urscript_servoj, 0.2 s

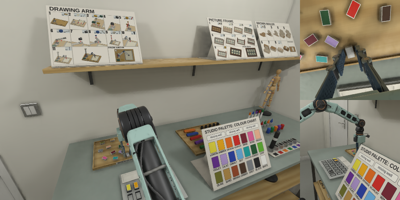R joints -8 55 -9 64 8 62 -7, 666 30 32, 0 -1 -100, 9 -100 1, 29. Torso joints 343. Base. Camera 8 105 666, 87 -30 -39, -33 -95 0
servoj([-0.1341, 0.9589, -0.1610, 1.1123, 0.1424, 1.0831, -0.1165])
rq_move(201)
set_torso([0.343])
set_base([0.000, 0.000, 0.0000])

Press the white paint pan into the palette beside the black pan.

servoj([-0.1339, 0.9580, -0.1611, 1.1144, 0.1423, 1.0807, -0.1171])
